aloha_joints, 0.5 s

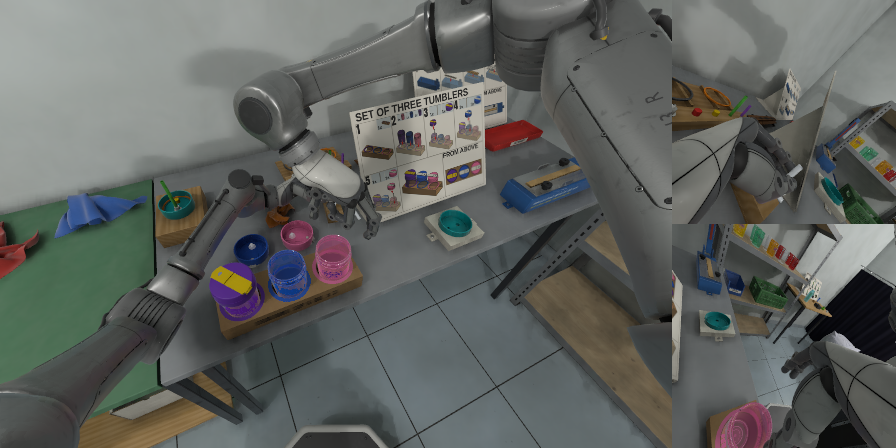R joints 108 24 -103 83 -62 103 6, 496 -11 208, -1 0 -100, -42 -91 1, 93, tips 10 -3 134, 26 106 136, 7 106 135, -11 44 71. L joints 35 19 -18 75 100 -53 15, 699 9 81, -32 -93 -17, -95 33 0, 4, tips 17 -39 135, 26 -60 136, 7 -59 136, -11 -44 64. Torso joints 731. Base. Camera 135 1 607, 66 0 -75, 0 -100 0
[0.614, 0.334, -0.311, 1.307, 1.738, -0.928, 0.262, 0.04, 0.017, -0.039, 0.135, 0.026, -0.060, 0.136, 0.007, -0.059, 0.136, -0.011, -0.044, 0.064, 1.879, 0.410, -1.796, 1.440, -1.074, 1.793, 0.098, 0.90, 0.010, -0.003, 0.134, 0.026, 0.106, 0.136, 0.007, 0.106, 0.135, -0.011, 0.044, 0.071, 0.731, 0.000, 0.000, 0.000]

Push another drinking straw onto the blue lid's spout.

[0.654, 0.424, -0.353, 1.500, 1.688, -0.878, 0.511, 0.00, 0.017, -0.046, 0.133, 0.025, -0.057, 0.135, 0.006, -0.054, 0.134, -0.011, -0.044, 0.064, 1.879, 0.410, -1.796, 1.440, -1.074, 1.794, 0.098, 0.90, 0.009, -0.003, 0.134, 0.027, 0.106, 0.136, 0.007, 0.106, 0.135, -0.011, 0.044, 0.071, 0.731, 0.000, 0.000, 0.000]
